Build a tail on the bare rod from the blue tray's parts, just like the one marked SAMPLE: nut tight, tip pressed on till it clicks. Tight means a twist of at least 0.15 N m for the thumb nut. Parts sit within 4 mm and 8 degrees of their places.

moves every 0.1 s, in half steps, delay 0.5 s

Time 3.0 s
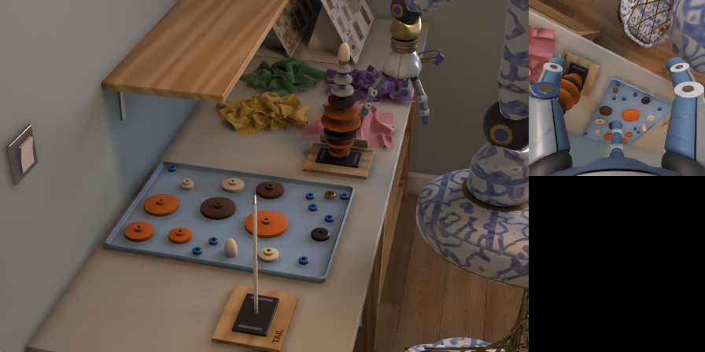C532 R574737694501600500467500406142t500418647i571541647m429541647e624633645

hold
R497502500502504501500
R493504499503508505500
R487510497505516510500
R480514496508524512500
R476518497508528515500
R476518497510530516500
R476516497510530516500
R474514496510530516500
R476514495510530516500
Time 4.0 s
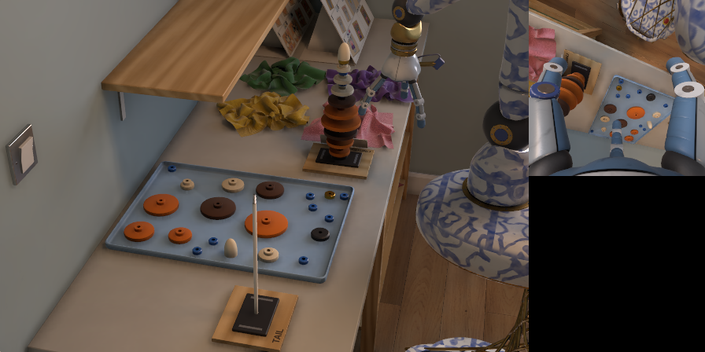C532 R572738694497600503459501409142t500418647i571541647m429541647e624633644

R476516495510528516500
R477518496510528516500
R477518496510530516500
R476516495510530516500
R474516493510530516500
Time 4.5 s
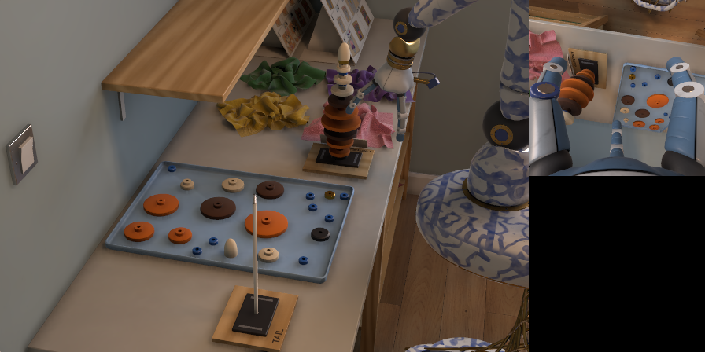C532 R563743694484598515434501425142t500418647i571541647m429541647e625633643

R476518495511530515500
R474520493510530516500
R474520493510530516500
R474518496510530516500
R474516496510530516500
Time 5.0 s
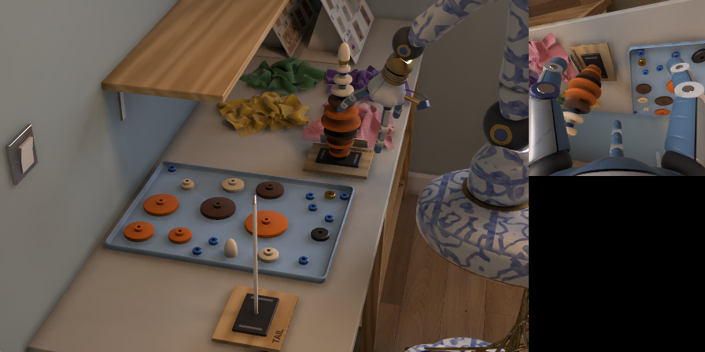C532 R557747694477593527418496443142t500418647i571541647m429541647e624633643

R474516496510530516500
R474516496511530518500
R471516496510530519500
R471516496510530519500
R473514498510530516500
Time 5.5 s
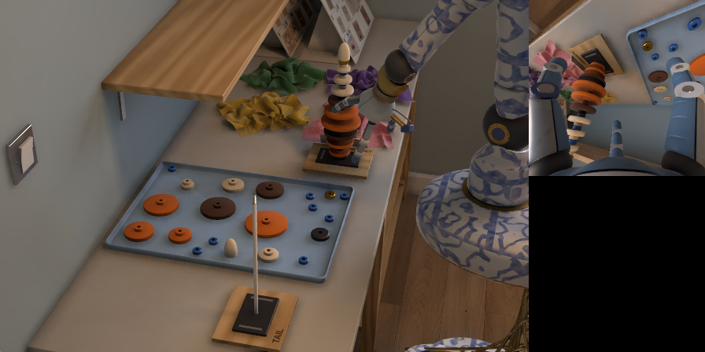C532 R550752693474587542407488466142t500418647i571541647m429541647e617633645

R474514496510530516500
R476514495510530516500
R480514496509526514500
R484510497506520511500
R490506499505512507500
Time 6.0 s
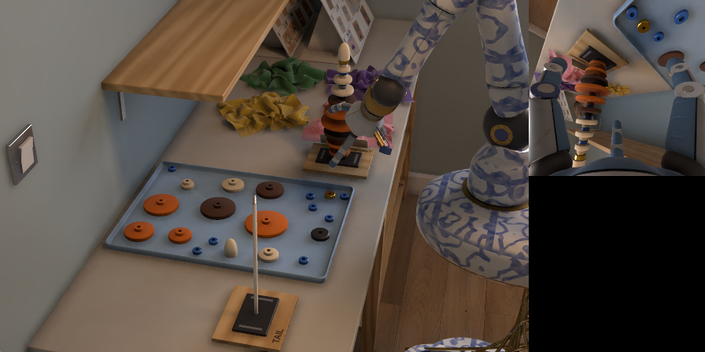C532 R542756693475578557404474493142t500418647i571541647m429541647e601637652

hold
hold
hold
B501501500
B504508500
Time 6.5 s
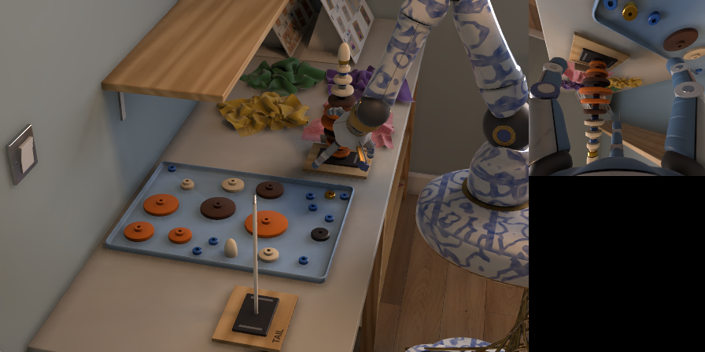C532 R537759693480571567407464510142t500418647i571541647m429541647e590641655

B511520500
B518533500
B524543500
B527550500
B528552501
B527551501
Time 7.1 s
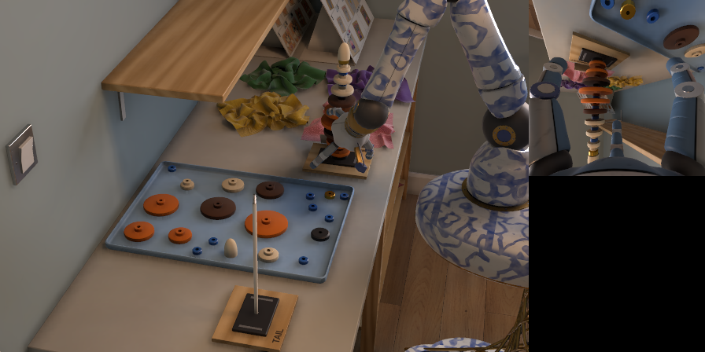C532 R536759692480571567407464510142t500418647i571541647m429541647e586641652

B524545500
B519536500
B513523500
hold
hold
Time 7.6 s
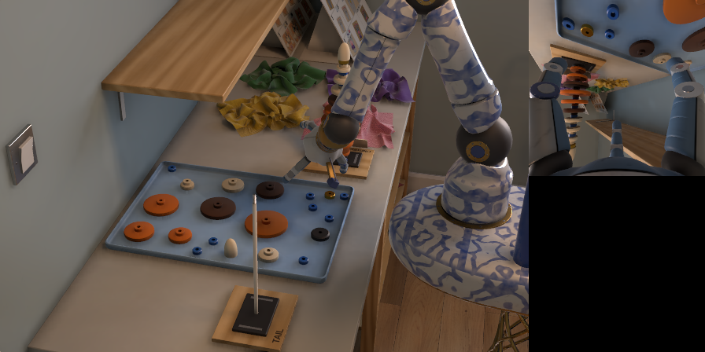C532 R515759673480571567407464510142t500418647i571541647m429541647e566641632

hold
hold
R498500499
hold
hold
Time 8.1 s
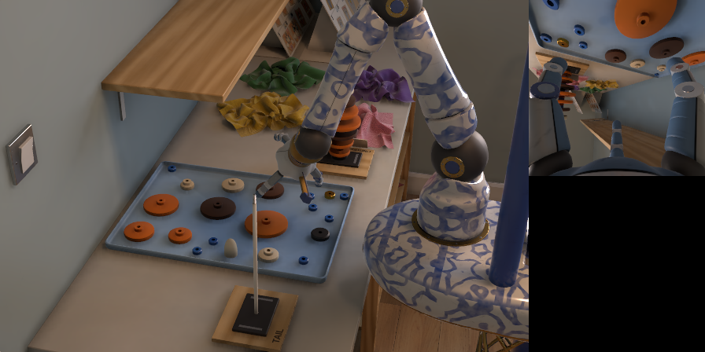C532 R504759663480571567407464510142t500418647i571541647m429541647e557641624

hold
hold
hold
hold
hold
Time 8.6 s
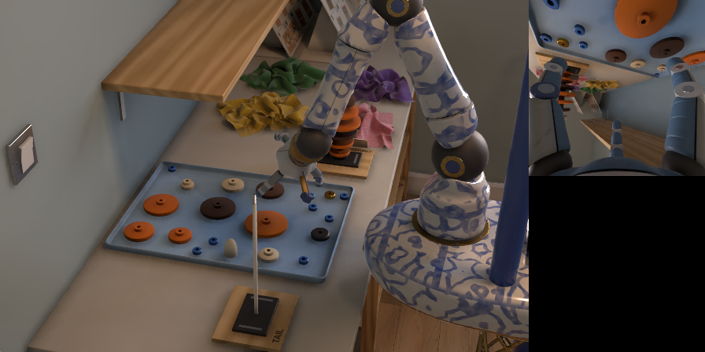C532 R505759663480571567407464510142t500418647i571541647m429541647e557641624

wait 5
R501502498496504502500t500506500i495497500m505497500
R505506497492510503500t500512500i490494500m510494500
R509512492486518504500t500511500i490494500m510494500
R512516489483524504500t500509499i491495499m509495499
R512516489480528504500t500506500i491495500m509495500
R514516491479528506500t500505500i490495500m510495500
R516516490479528506500t500506500i490494500m510494500
R516514490479526506500t500507500i490494500m510494500
R516514490479526506500t500508500i490494500m510494500
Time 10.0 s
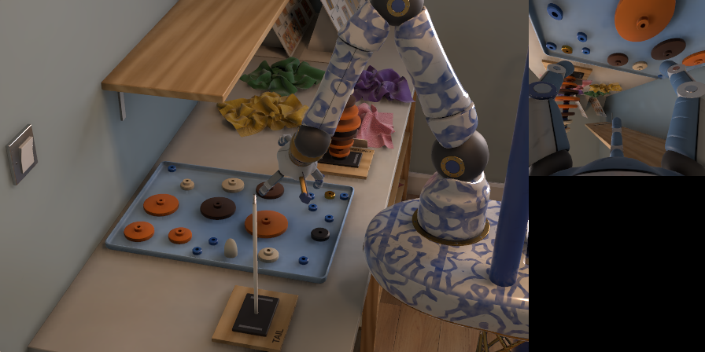C532 R506760662483574565409463519127t500429647i562536647m438536647e557641625

R515516492479526506500t500508500i490494499m510494499
R515518492479528506500t500508500i490494496m510494496
R515518492479528506500t500508500i491495493m509495493
R517516493479526506500t500508500i495497496m505497496
R516516490479526506500t500510497i497498496m503498496
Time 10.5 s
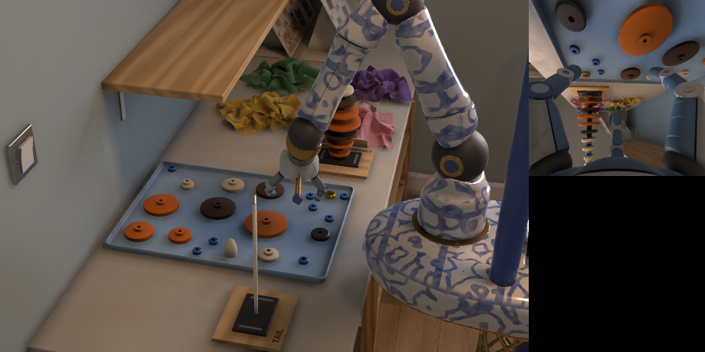C532 R510765659494585553419465547099t500438647i548528647m452528647e558641627

R516516490479526506500t500512492
R516514490479528506500t500508499i490494495m510494495
R518514489479528506500t500501499i500500499m500500499
R518516489479526506500t500504498i498499499m502499499
R519516490479526506500t500501496i505503502m495503502
